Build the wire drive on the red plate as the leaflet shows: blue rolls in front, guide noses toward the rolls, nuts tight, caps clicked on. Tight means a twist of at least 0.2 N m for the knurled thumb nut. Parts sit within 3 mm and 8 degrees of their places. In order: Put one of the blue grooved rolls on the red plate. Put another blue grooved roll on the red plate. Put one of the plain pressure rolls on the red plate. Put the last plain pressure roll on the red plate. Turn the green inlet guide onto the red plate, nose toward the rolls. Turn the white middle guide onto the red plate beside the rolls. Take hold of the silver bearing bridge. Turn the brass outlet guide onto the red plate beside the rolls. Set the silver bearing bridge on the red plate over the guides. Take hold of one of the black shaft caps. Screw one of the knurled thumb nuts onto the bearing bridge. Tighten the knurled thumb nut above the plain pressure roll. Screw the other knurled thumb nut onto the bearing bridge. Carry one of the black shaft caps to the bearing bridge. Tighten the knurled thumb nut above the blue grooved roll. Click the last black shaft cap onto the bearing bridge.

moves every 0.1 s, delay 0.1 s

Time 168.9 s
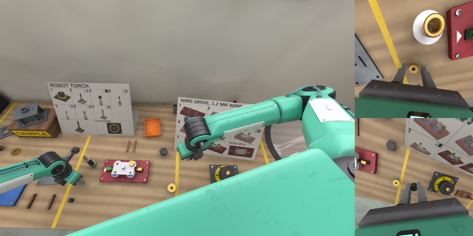C553 R514658318497600504591501541017e606592333 L384699307500600500590500456040e349583245 E482553

hold
hold
L500499499500500500460
hold
hold
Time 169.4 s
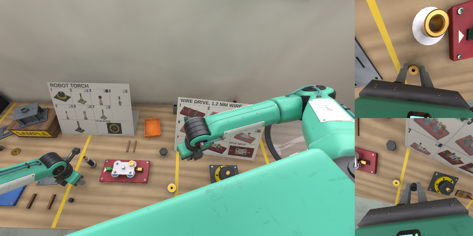C553 R514658318497600504591501541017e606592333 L384700307500600500590500456026e349583245 E482553

hold
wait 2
L501485499500497500500
L502471500500491500500
L507460501500475501500e493484492
L515457501500459501500e494486493
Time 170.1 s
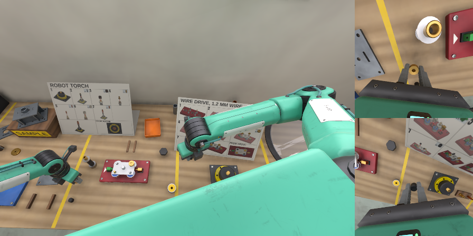C553 R514658318497600504591501541017e607592333 L385690307500600500596500472025e347579242 E482553

L527462503501451500500e498494499
L537472505501449500500e503503508
L544484507500449500500e508511518
L548492507500448500500e513518523
L550498507501449500500e515522524
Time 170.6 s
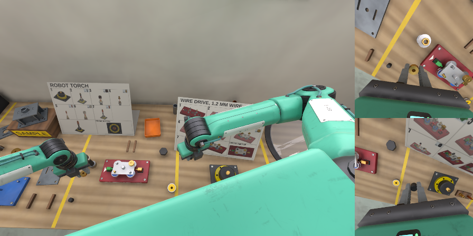C553 R514658318497600504591501541017e606592333 L404677310499600500581500559025e349581246 E482553

L550500507501449500500e518525524
L547502507501451500500e519526522
L542504506501455500500e520525520
L530508503501466500500
L519510502501478500500
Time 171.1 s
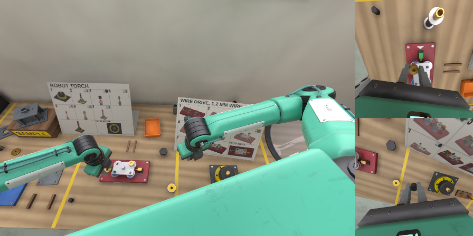C553 R514659318497600504591501541017e606592333 L426680313499600500513500599025e358594256 E482553

L508508500501489500500
hold
L500500499
hold
hold
hold
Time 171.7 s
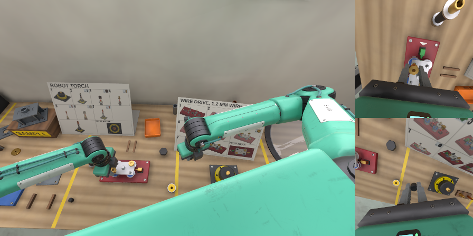C553 R514659318497600504591501541017e606592333 L428682313499600501503499600025e360596257 E482553

hold
L499500498
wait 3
L500500500
L500501500
L501501500
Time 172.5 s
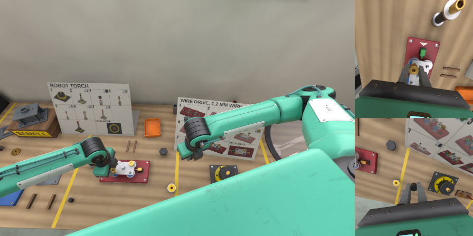C553 R514659318497600504591501541017e606592333 L427682313499600501503499600025e360596257 E482553

hold
L500500499
L500500499
hold
hold
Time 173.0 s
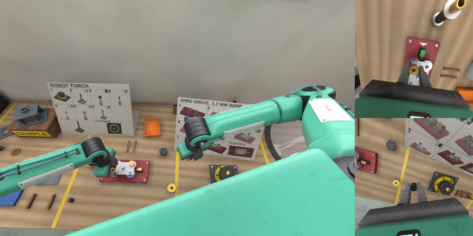C553 R514659318497600504591501541017e606592333 L428683313499600501503499600025e360597257 E482553

hold
L501500499
L500502500
L499505500
L499506499
L500506499
L500505499500500500500
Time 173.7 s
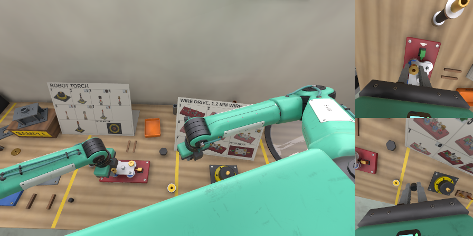C553 R514659318497600504591501541017e606592333 L427685313500600501503499600025e361598257 E482553

L500505499
hold
hold
hold
L500503499500522500500e500494508
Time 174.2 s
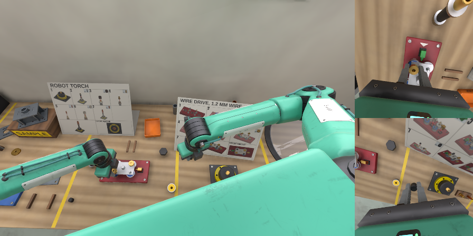C553 R514659318497600504591501541017e606592334 L427686314500600501503499600025e361598257 E482553

R500499499 L500503499499545500500
L499503499499557500500
L499503498499558500500e501485514
L499503498499558500500
L499503498499557501500
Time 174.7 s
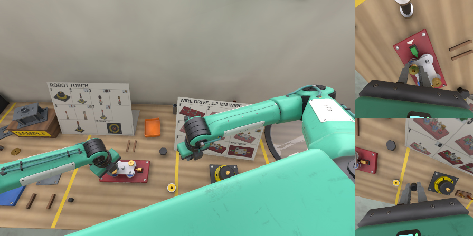C553 R514658318497600504591501541017e606592333 L428686314500600501576499565025e360591263 E482553

L498503497499557501500e503487514
L498503497499558501500
L498503497499558501500e504484516
L497503497499557501500
L497503497499558501500e505484516
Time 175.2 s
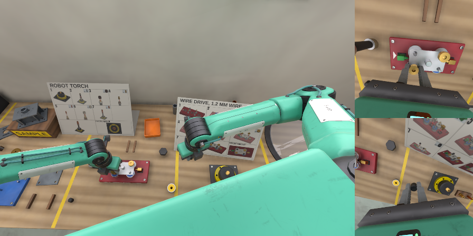C553 R514658318497600504591501541017e606592333 L428686314500600501595500469025e361583270 E482553

L496503497499557501500
L496503497499557501500
L496503498499557501500e507483516
L495503498499557501500e505493509
L495503498500558501500e502499503
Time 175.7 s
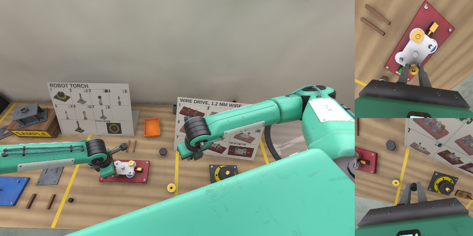C553 R514658318497600504591501541017e606592333 L428686314501600501522500403025e363576276 E482553

L495503499500558501500e500503499
L495503499500557501500e502500502
L495503499500557501500e501500501
L495503500500558501500e502499503
L495503500500557501500e501501501
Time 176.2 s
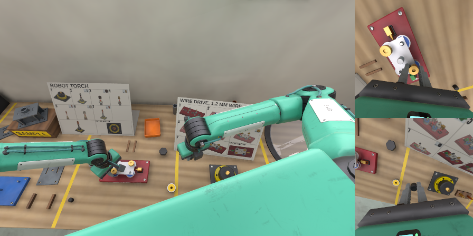C553 R514658318497600504591501541017e606592334 L428687314501600500427501431025e363575276 E482553

L496503500500557501500e500503499
L496503501500558501500e501501501
L496503501500557501500e501501501
L497503501500557501500e502501502
L497503501500553501500
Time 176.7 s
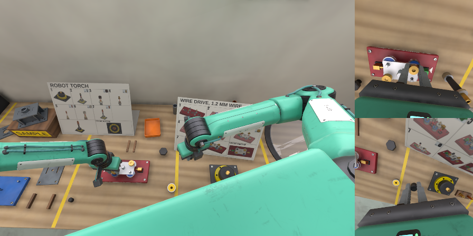C553 R514658318497600505591501541017e606592334 L428687314501600500403500526025e363575276 E482553

L497503501500535501500
L498503500500514501500
hold
hold
L498503500500500500510
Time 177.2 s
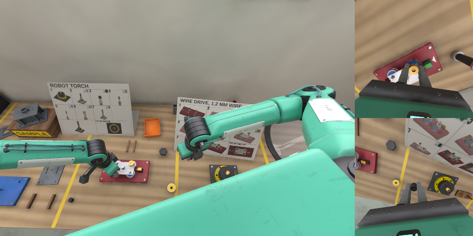C553 R514658318497600504591501541017e606592334 L428687313500600500422500563025e364573278 E482553

L498503500500500500508
hold
hold
hold
hold
hold
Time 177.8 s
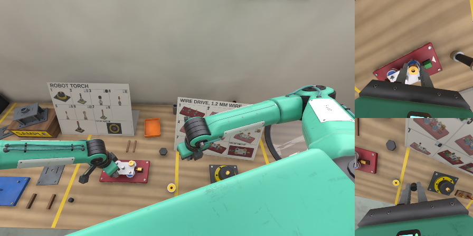C553 R514658318497600504591501541017e606592333 L427688313500600500422500563033e364574278 E482553

hold
L501499499501496501500
L501499499501478501500
L501499499501458500500
L500499498500447500500
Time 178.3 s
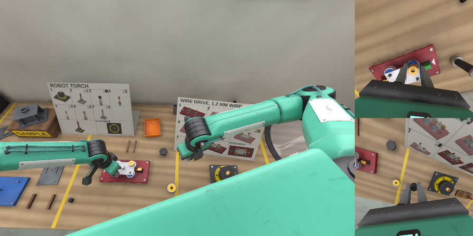C553 R514658318497600504591501541017e606592333 L428688313500600501407499536033e363577275 E482553

L500499499500444500500
L500499499501445500500e497514489
L500499499501445500500
L501499499501444500500
L501500499501444501500
